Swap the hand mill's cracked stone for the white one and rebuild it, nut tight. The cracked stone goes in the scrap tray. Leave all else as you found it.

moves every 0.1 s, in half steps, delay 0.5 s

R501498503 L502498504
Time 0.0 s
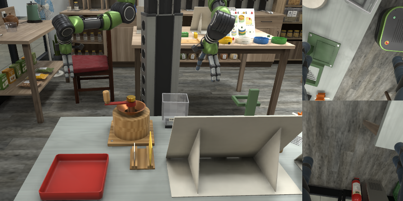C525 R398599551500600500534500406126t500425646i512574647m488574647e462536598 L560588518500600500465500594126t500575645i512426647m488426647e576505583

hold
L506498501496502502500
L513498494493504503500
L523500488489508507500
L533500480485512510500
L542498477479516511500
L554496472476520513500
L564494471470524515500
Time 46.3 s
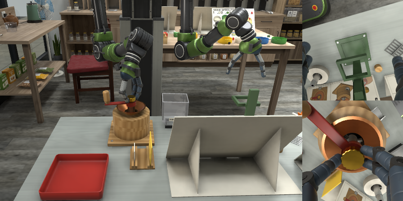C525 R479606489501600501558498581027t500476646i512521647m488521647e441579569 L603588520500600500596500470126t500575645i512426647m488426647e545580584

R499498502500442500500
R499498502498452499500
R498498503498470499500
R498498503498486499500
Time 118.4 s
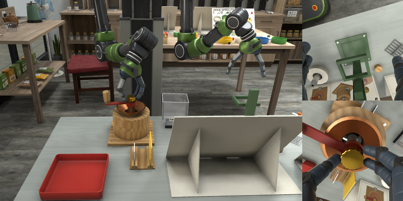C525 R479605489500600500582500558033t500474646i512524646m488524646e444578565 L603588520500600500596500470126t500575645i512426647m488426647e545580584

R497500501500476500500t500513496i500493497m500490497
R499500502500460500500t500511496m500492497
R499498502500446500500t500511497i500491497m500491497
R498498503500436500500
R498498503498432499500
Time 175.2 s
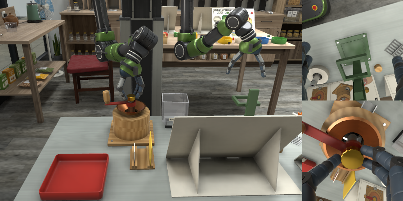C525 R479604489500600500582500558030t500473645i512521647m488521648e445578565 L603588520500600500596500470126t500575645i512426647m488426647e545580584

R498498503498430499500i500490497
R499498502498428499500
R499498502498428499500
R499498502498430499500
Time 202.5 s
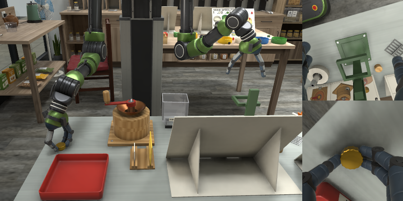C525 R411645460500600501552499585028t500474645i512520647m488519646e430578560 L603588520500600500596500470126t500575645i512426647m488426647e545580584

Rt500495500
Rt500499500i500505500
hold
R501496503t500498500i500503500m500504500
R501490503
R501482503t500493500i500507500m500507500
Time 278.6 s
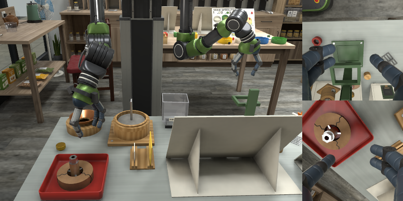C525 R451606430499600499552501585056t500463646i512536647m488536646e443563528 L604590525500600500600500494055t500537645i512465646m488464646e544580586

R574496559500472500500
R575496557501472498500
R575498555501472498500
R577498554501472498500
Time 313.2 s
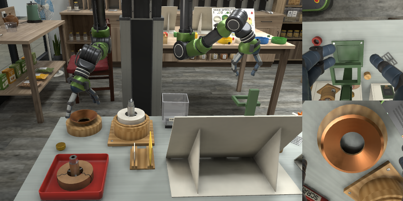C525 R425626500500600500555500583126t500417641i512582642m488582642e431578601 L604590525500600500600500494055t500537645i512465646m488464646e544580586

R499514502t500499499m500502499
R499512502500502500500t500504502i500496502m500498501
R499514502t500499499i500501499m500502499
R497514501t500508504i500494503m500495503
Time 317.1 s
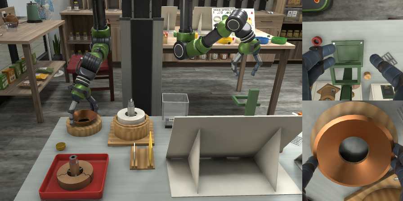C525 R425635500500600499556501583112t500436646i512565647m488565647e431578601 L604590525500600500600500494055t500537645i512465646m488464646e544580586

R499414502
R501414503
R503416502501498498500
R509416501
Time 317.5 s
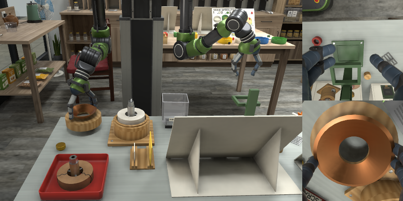C525 R425626500500600500556500583112t500436646i512566647m488565647e431578600 L604590525500600500600500494055t500537645i512465646m488464646e544580586

R515420498
R524422496500498500500
R532428494
R542430493500498500500
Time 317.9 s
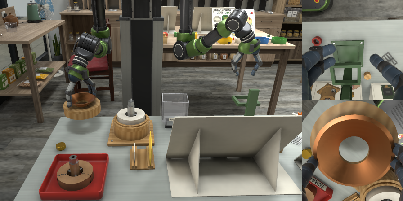C525 R425612500500600500556500583112t500436646i512566647m488565647e432578598 L604590525500600500600500494055t500537645i512465646m488464646e544580586

R552440492500496500500
R560450490
R569464486500496500500
R575472485
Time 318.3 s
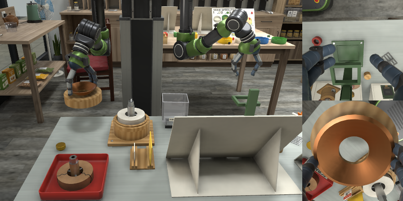C525 R428598499501600500555500584112t500436646i512566647m488565647e431579592 L604590525500600500600500494055t500537645i512465646m488464646e544580586

R579480485501496498500
R581486486501496498500
R580490488501496498500
R579494489500494500500
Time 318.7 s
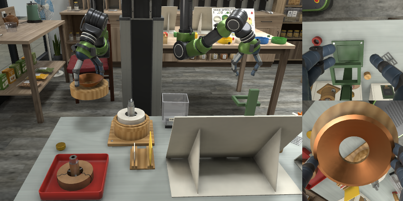C525 R437589497500600500554500584112t500436646i512566647m488565647e432580584 L604590525500600500600500494055t500537645i512465646m488464646e544580586

R579496489
R580500488500496500500
R580500488501496498500
R578502487501496498500
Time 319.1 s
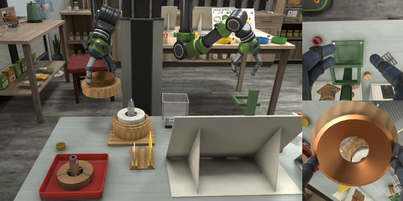C525 R450586494500600500552500586112t500436646i512566647m488565647e434580576 L604590525500600500600500494055t500537645i512465646m488464646e544580586

R570502489500496500500
R562502491500496500500
R546500493
R533500496499498497500
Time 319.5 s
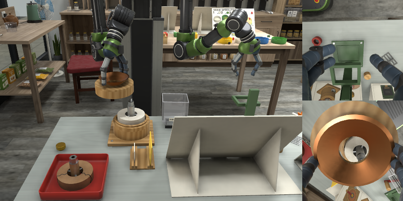C525 R464586492500600500550500587112t500436646i512566647m488565647e438579570 L604590525500600500600500494055t500537645i512465646m488464646e544580586

R517500499
hold
hold
hold
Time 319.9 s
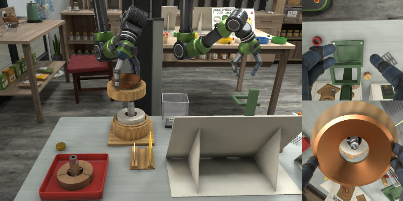C525 R476586490500600501547500588112t500436646i512566647m488565647e443578565 L605590525500600500600500494055t500537645i512465646m488464646e544580586

R497508501
R498518499
R496536500
R496546500
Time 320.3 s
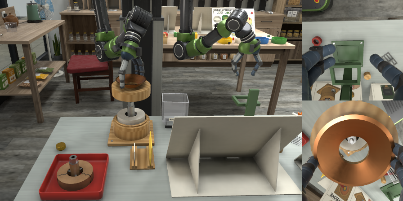C525 R480587489500600501547499588112t500436646i512566647m488565647e445577563 L605590525500600500600500494055t500537645i512465646m488464646e544580586

R495556501
R496560500
R496562502
R497560501
R497556501
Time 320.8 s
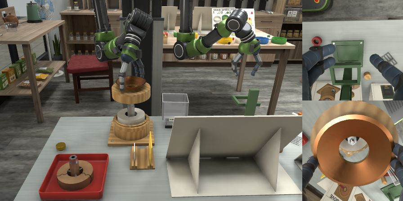C525 R479590488501600501547499588112t500436646i512566647m488565647e444578564 L605590525500600500600500494055t500537645i512465646m488464646e544580586

R497550501
R499542502
R499534502
R499524502
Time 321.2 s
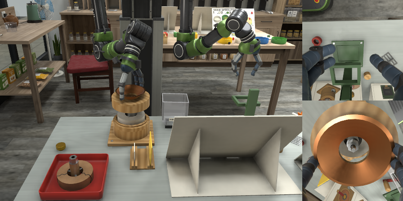C525 R479600488500600501547499588112t500436646i512566647m488565647e441579568 L605590525500600500600500494055t500537645i512465646m488464646e544580586

R499516502
R499508502
hold
hold
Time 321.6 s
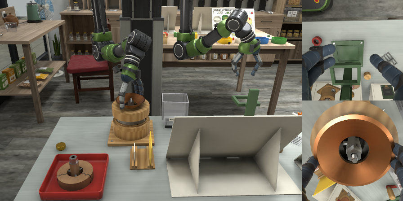C525 R479609488501600501547499588112t500436646i512566647m488565647e439579571 L605590525500600500600500494055t500537645i512465646m488464646e544580586

hold
R499498502
R501500503
hold
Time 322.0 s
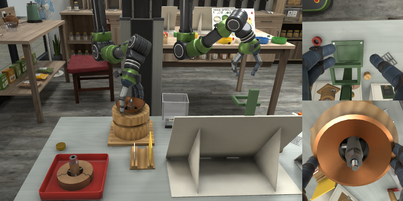C525 R479613488501600501547499588112t500436646i512566647m488565647e439579572 L605590525500600500600500494055t500537645i512465646m488464646e544580586

R501502503
R501504503
R501506503
R499506502
R499506502
R498506503
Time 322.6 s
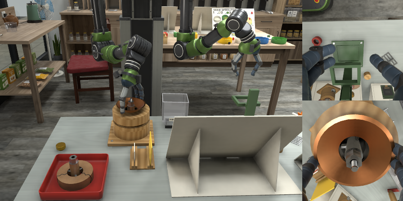C525 R479613488501600501547499588112t500436646i512566647m488565647e439579572 L605590525500600500600500494055t500537645i512465646m488464646e544580586

R498508503
R499508502
R499506502
R499506502
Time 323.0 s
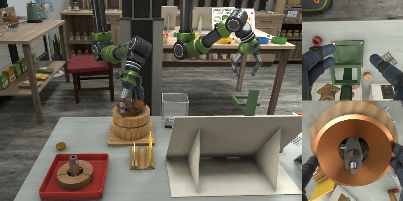C525 R479615488501600501547499588112t500436646i512566647m488565647e439579572 L605590525500600500600500494055t500537645i512465646m488464646e544580586

R499508502
R499510502
R497498501t500526502i500477503m500477503
R497496501
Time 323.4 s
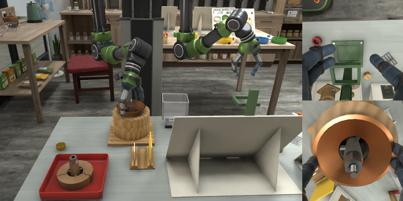C525 R479616488501600500547500588112t500436646i512566647m488565647e438579572 L605590525500600500600500494055t500537645i512465646m488464646e544580586

hold
hold
hold
hold
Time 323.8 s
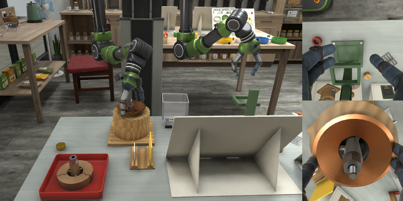C525 R479617488500600500547500588112t500437646i512566646m488565647e438579573 L605590526500600500600500494055t500537645i512465646m488464646e544580586

R499500502
hold
hold
hold
Rt500520503i500483503m500483503
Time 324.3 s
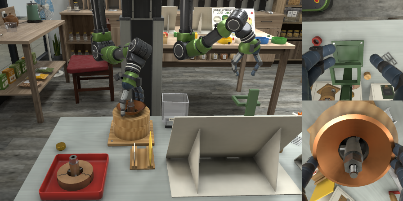C525 R479616488500600500547500588112t500436646i512565647m488564647e438579572 L605590525500600500600500494055t500537645i512465646m488464646e544580586

Rt500507501i500494501m500494501
Rt500499500i500501500m500501500
Rt500498500i500502500m500502500
Rt500497500i500503500m500503500
Rt500497501i500504501m500504501
Rt500487498i500511497m500512497
Rt500486496i500511496m500512496
Ri500508497
Rt500496498m500504498
R499498502
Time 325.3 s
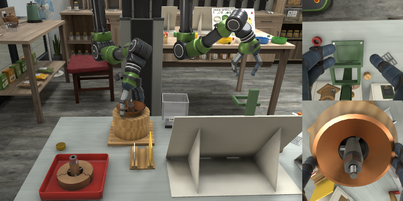C525 R479616488500600500547499588119t500432645i512569646m488568646e438579572 L605590525500600500600500494055t500537645i512465646m488464646e544580586

R499486502
R499470502
R499450502
R499442502
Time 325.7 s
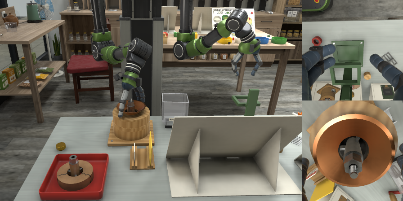C525 R479616488501600501547499588126t500419642i512580643m488580643e438579572 L605590525500600500600500494055t500537645i512465646m488464646e544580586

R499454502
R498474503
hold
hold
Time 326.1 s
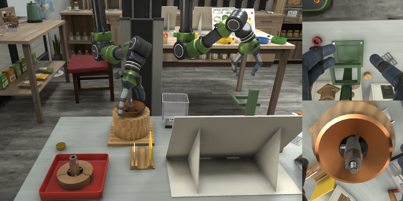C525 R479614488501600501547499588126t500419642i512581643m488580643e439579572 L605590525500600500600500494055t500537645i512465646m488464646e544580586

hold
R494484499499500502500i500498501
R487468494t500502501i500497501m500498501
R478450489t500505503i500494503m500496502
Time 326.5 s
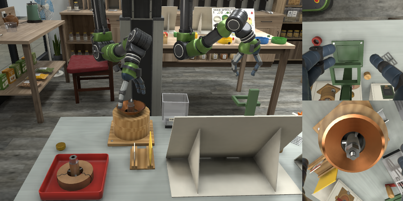C525 R479607488501600500547499588126t500419642i512581643m488580643e440579570 L605590525500600500600500494055t500537645i512465646m488464646e544580586

R466442486t500502502i500497502m500498502
R448454478t500504502i500496502m500497501
R432474473t500511504i500490504m500491504
R422490471t500501500i500499500m500498501
R417500471t500499500m500501500
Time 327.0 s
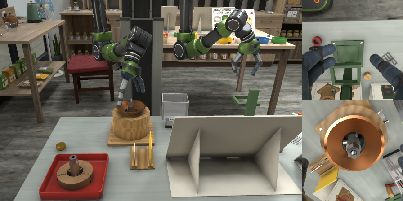C525 R479604488500600500547500588126t500419642i512580644m488580643e440579570 L605590525500600500600500494055t500537645i512465646m488464646e544580586

R415502470500502500500t500495498m500503499
R416504468
R416506468497504501500
R416510465t500501500m500499500
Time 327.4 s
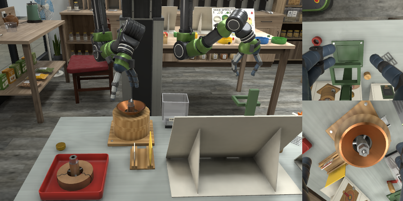C525 R471597484500600500547500588126t500425645i512574646m488575645e440579567 L605590525500600500600500494055t500537645i512465646m488464646e544580586

R413510466499504502500
R413512466
R415516467
R418522466500502500500t500500501i500499501m500500501
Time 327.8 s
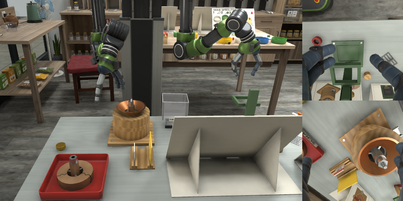C525 R457597479500600501548499588126t500423645i512575646m488576646e438579567 L604590525500600500600500494055t500537645i512465646m488464646e544580586

R421530468497504501500
R425538469
R431544472
R434548474500502500500
